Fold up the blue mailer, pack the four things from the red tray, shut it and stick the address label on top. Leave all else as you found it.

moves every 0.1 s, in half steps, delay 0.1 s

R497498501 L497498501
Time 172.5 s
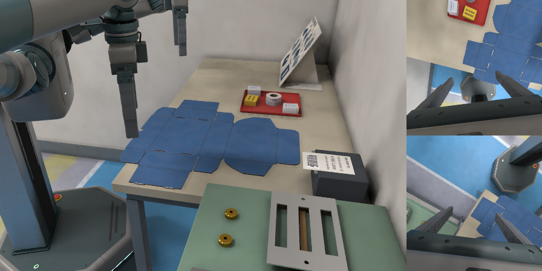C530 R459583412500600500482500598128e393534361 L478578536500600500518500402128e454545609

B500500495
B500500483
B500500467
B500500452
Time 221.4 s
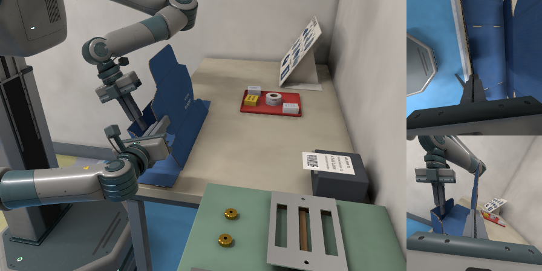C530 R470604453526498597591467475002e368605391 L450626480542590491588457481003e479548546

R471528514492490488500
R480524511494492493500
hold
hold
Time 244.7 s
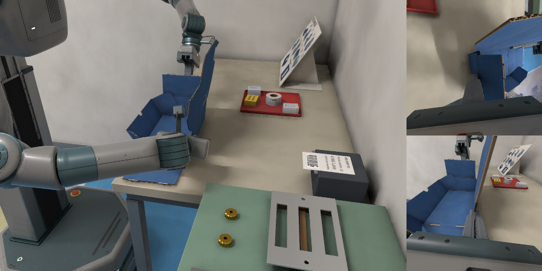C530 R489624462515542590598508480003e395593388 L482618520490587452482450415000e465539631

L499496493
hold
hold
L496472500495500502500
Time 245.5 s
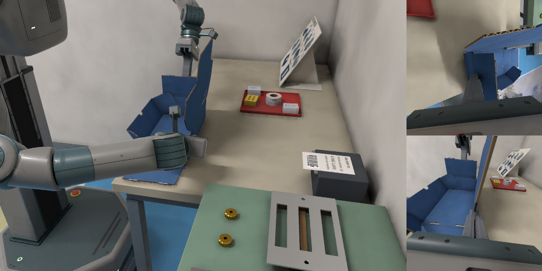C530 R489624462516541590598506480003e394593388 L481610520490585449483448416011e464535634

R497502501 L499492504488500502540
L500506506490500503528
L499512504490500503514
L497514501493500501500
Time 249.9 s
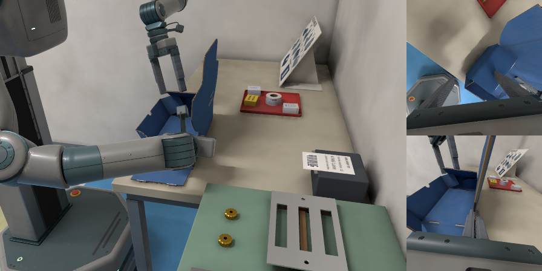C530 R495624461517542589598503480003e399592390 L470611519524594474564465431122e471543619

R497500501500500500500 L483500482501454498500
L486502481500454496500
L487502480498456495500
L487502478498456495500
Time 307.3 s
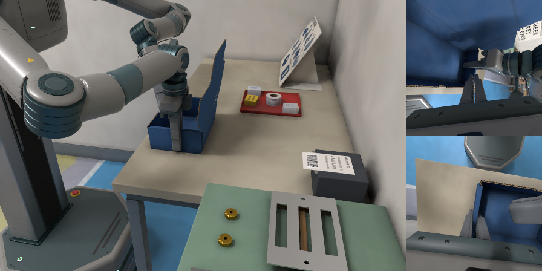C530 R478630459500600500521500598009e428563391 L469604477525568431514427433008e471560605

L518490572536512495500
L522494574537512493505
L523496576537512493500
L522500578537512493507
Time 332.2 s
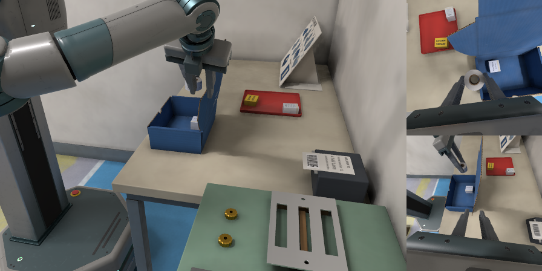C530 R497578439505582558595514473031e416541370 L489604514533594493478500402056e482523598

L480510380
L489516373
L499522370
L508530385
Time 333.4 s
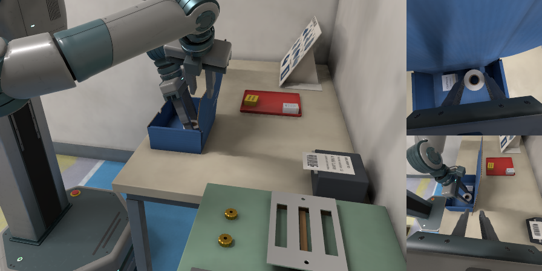C530 R497578439505582558595514473031e416541370 L491626475533594492478500402056e483540561

L499518504
hold
L499504502
hold
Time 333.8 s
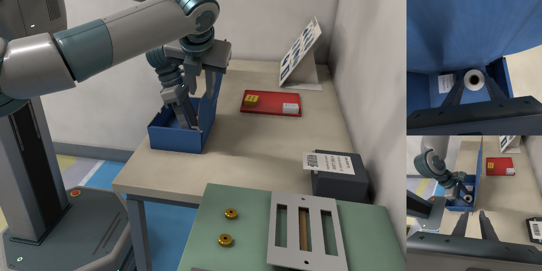C530 R497578439505582558595514473031e416541370 L491629476533594492478499402056e483542561

L499498502
hold
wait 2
L497500501500500500516
hold
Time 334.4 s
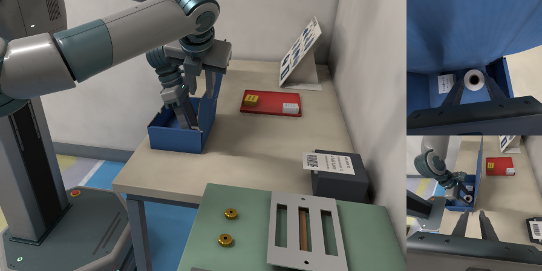C530 R497578439505582558595514473031e416541370 L491629476533594492478500402056e483542561

hold
hold
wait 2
L494476504
L490452509500500500504
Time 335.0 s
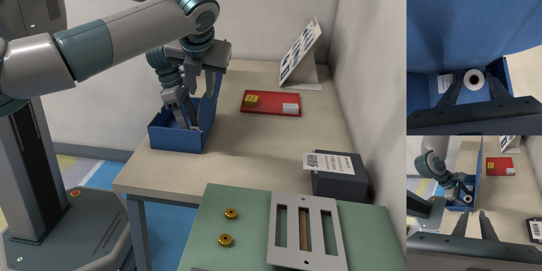C530 R497578439505582558595514473031e416541370 L491629476533594492478500402072e483541561

L484430519
L476424533
L472422560
L471426581
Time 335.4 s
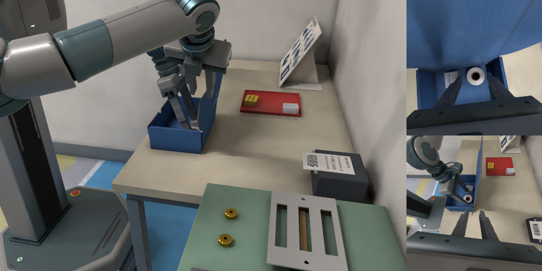C530 R497578439505582558595514473031e416541370 L488618479533594492478500402076e485534566

L484438597
L501454604500498500505
L512470608
L520478611502500501503
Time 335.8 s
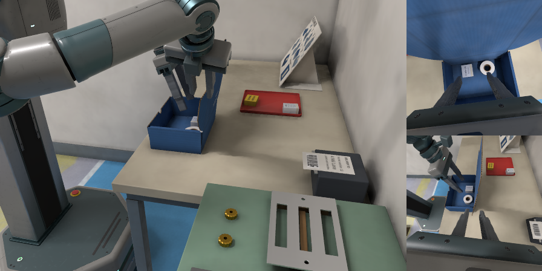C530 R497578439505582558595514473031e416541370 L486608495534594492478499402081e485527584

L523484615e481472617
L524486616
L527490614
L527492614
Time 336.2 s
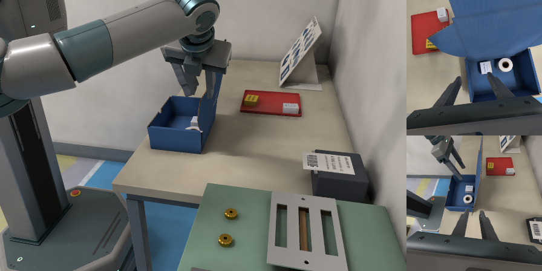C530 R497578439505582558595514473031e416542370 L490605515533594492478500402079e480523605

L530496613500500500500
L534500613500502500500
L545504613500504500504e441488610
L558506612500506500500
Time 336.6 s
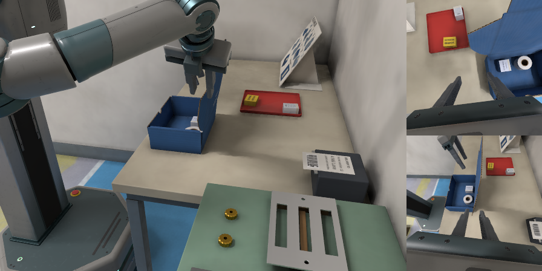C530 R497578439505582558595514473031e416542370 L496605535533594492477499403080e471521626

L571504596500506500497
L580506573500506500500
L590506539501508498500
L599510510501508498500
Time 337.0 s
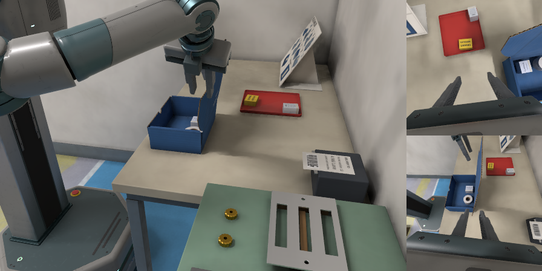C530 R497578439505582558595514473031e416541370 L508606551532594490473499404080e464520636

L603514490501508498500e529502460
L602520483501508498500
L594524482
L582528479
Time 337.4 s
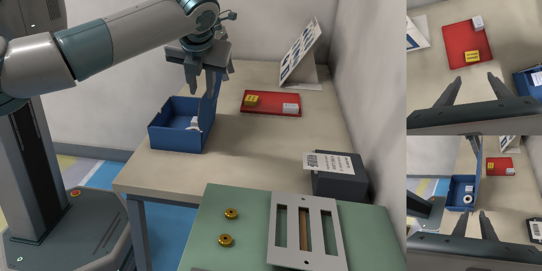C530 R497578439505582558595514473031e416541370 L527609550532594489468500405080e469521629

L567534478
L555534477
L532526485
L514512493
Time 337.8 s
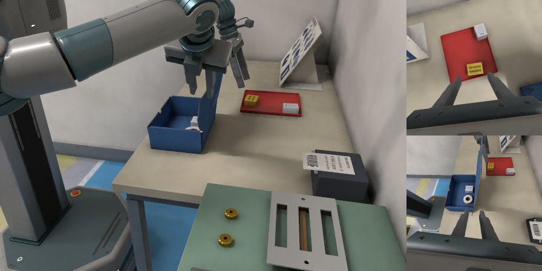C530 R497578439505582558595514473031e416541370 L539615546532594489468500405080e473524621

hold
hold
L498498499500500500500
L498498499
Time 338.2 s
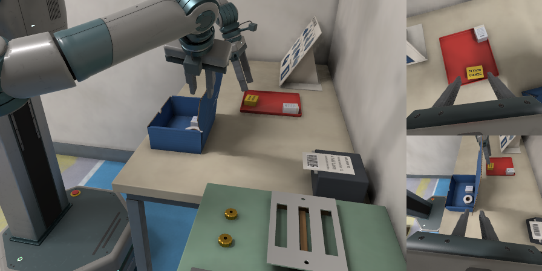C530 R497578439505582558595514473031e416541370 L540616546533594489468500405080e473525621

hold
L498500499
L503510499
L506522496500500500503
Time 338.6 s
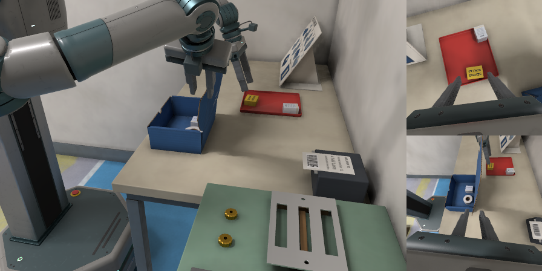C530 R497578439505582558595514473031e416541370 L540616546532594489468500405080e473525620

L510530496
L510534496500500500495
L510534496
L510534496
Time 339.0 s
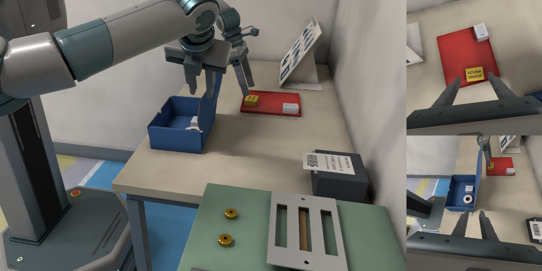C530 R497578439505582558595514473031e416541370 L542622545532594489468500405078e475528618

L510536496
L510534496
L508522497
L503510499
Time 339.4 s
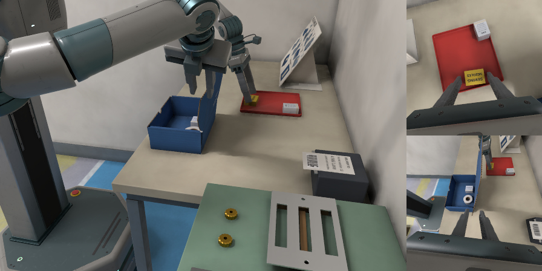C530 R497578439505582558595514473031e416541370 L544628544532594489468500405078e475532615

hold
L498498499500500500495
hold
hold
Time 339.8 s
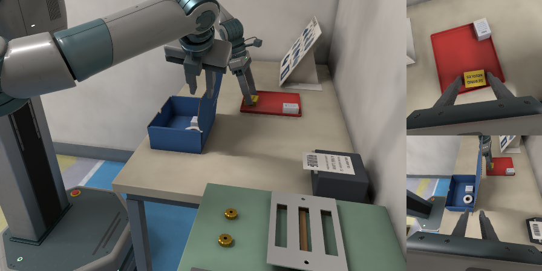C530 R497578439505582558595514473031e416541370 L545629544532594489468500405072e476532614

L497498501500500500495
hold
L497498501501500498495
hold
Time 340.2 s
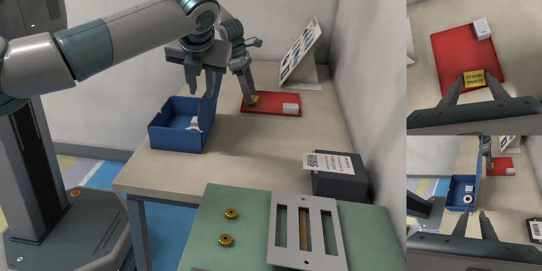C530 R497578439505582558595514473031e416541370 L544629544532594489467500405062e476532614

L497498501500500500495
hold
L499498502500500500495
hold
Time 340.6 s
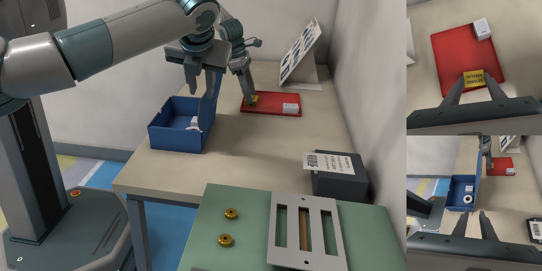C530 R497578439505582558595514473031e416541370 L544629544532594489467500405059e476532614

L500498500500500500495
L498498499
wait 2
L496484500
L493470501
L488456504498498499500
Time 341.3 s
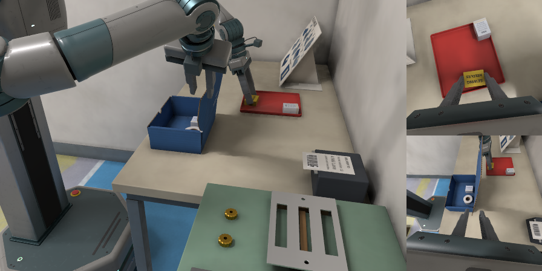C530 R497578439505582558595514473031e416541370 L544628544532594489467500405059e475531615

L477452508
L456444517500496500500
L434440529500494500500
L411442539500494500500
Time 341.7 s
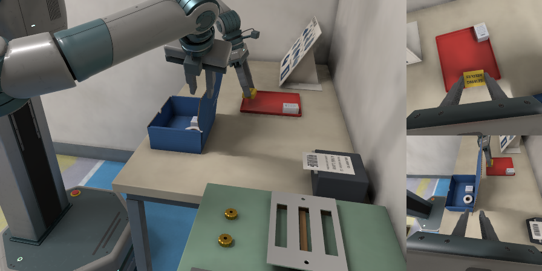C530 R497578439505582558595514473031e416541370 L540620546533594489469500405059e473526622

L397446540499492502500
L391454529
L391460514501494503500
L388466494502494501500
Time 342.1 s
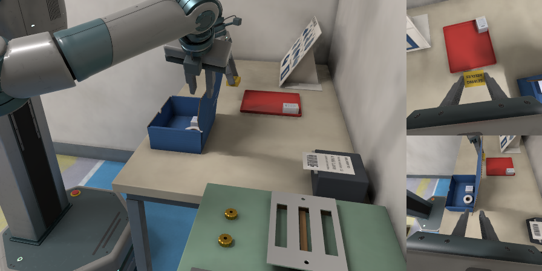C530 R497578439505582558595514473031e416541370 L522611552533594490473499404059e466522633

L384470477502494501500
L386476461499494502500
L395480451499494502500
L414488441e535502450
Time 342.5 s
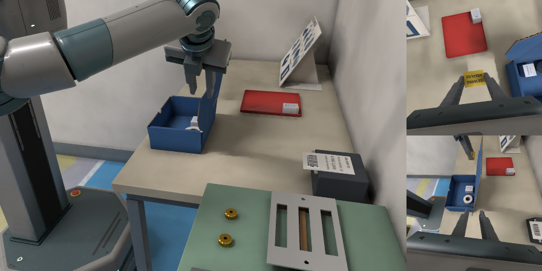C530 R497578439505582558595514473031e416541370 L503606547534594492477500403059e466522633

L431494431
L443498421
L450498411
L452498399
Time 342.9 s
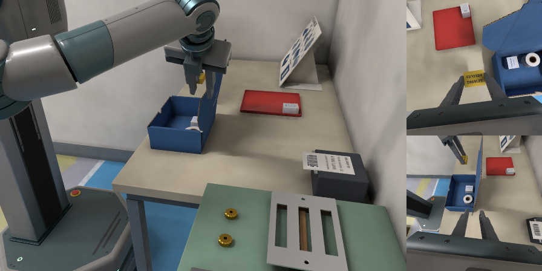C530 R497578439505582558595514473031e417542370 L491604535534594492478500402059e474523621

L454498391
L458496384
L463498384e539506365
L466502383
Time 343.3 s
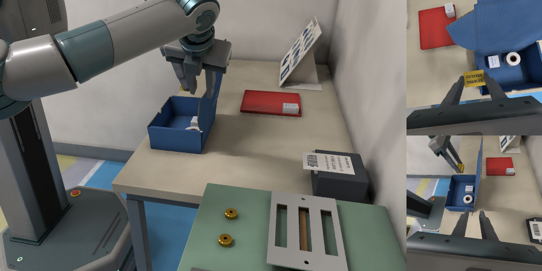C530 R497578439505582558595514473031e416542370 L484604516533594492478500402059e482526598

L466506383
L462516381
L461524383
L467532396
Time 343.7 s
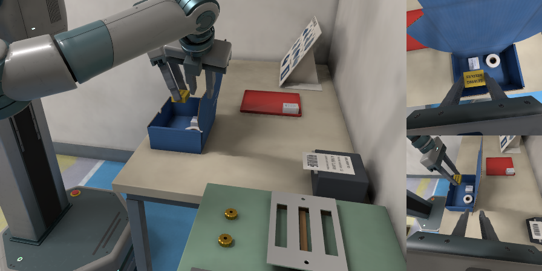C530 R497578439505582558595514473031e416542370 L478607494533594493478500402059e486529574

L474540416
L487552447
L498564473
L504572491
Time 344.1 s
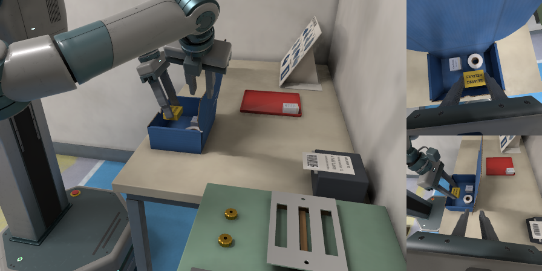C530 R497578439505582558595514473031e416542370 L474615480533594493478500402059e484536561

L508572497
L505558498
L503544499
L500526500
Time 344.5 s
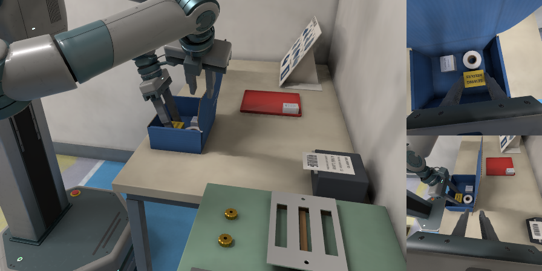C530 R497578439505582558595514473031e416542370 L476627479533594492478500402059e483543561

L499518502
hold
hold
hold
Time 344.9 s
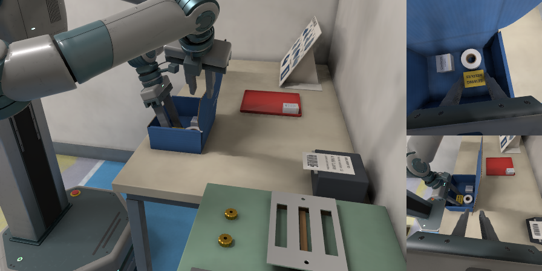C530 R497578439505582558595514473031e416542370 L476630479533594492478500403059e483545561

hold
L499502504500498500516
hold
hold
hold
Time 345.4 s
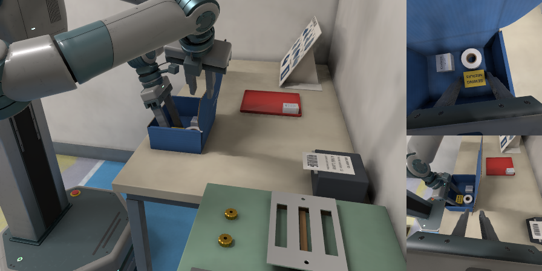C530 R497578439505582558595514473031e416542370 L476630479533594493479500402075e482545561

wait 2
L497474503
L496452505
L498430514
L502424527500502500503
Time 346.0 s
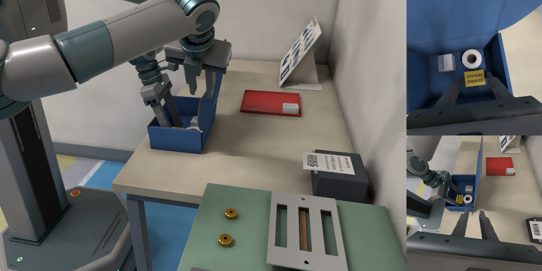C530 R497578439505582558595514473031e416542370 L476625479533594492479500402075e484541561

L515418549
L523420572500500500495
L530432590500498500494
L531450599
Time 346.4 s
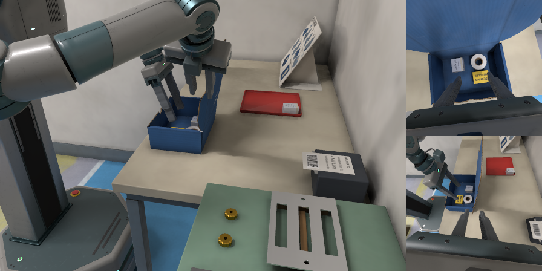C530 R497578439505581558595514473031e416542370 L478611488534594492478500402072e485531574

L529466604
L527476608500500500496
L531484610
L535490611
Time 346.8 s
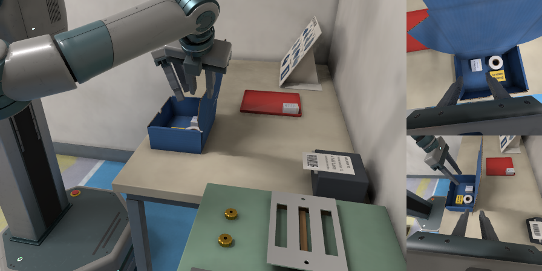C530 R497578439505582558595514473031e416542370 L484605506534594492478499402068e483526595

L536494609502500501500
L537496610502500501497
L539498606500500500507
L546498605500498500500e450484607
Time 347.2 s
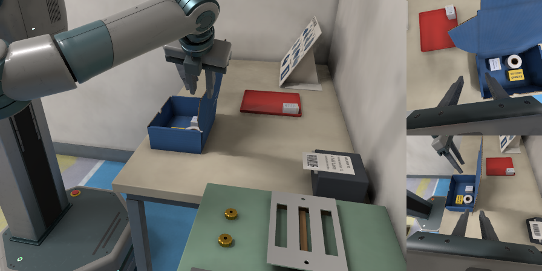C530 R497578439505582558595514473031e416542370 L490605526533594492478500402065e476524616

L556498607501498498500
L566498609501496498497
L574500599501496498500
L582500581499496497500
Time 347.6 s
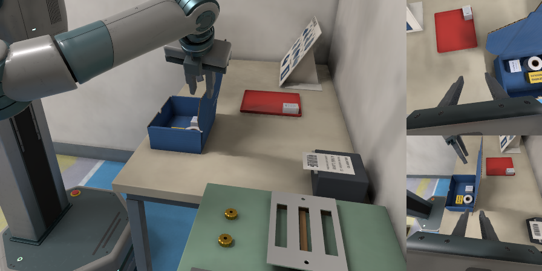C530 R497578439505582558595514473031e416543370 L501605544534594493479500402062e466522633

L585500545
L589500514500496496500e510496485
L595500489
L605502475501498496503
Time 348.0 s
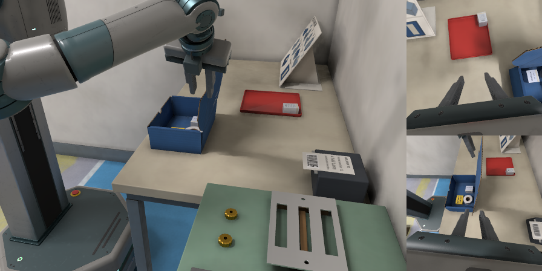C530 R497578439505582558595514473031e416542370 L516605552535593493481499402062e466521634

L612506470501498498500
L614506464499498497497
L610508463
L603510458500498496500e542510418
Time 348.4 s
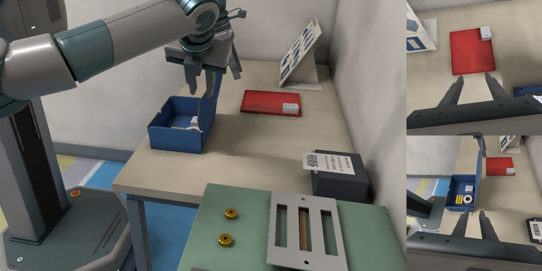C530 R497578439505582558595514473031e416542370 L536606547535593493482500402060e473522622

L598510445
L594508428500498496500
L586506416500498496500
L578506415500498496503
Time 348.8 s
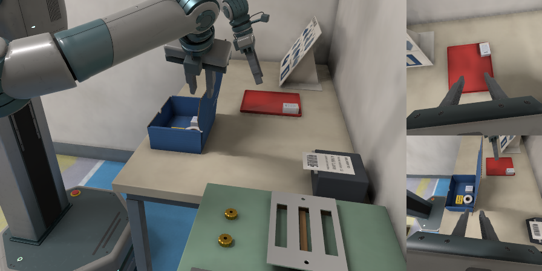C530 R497578439505582558595514473031e416542370 L554608537537593493483500401060e480524605

L565510429500500496500
L558516448500500496495
L549522464
L539526473
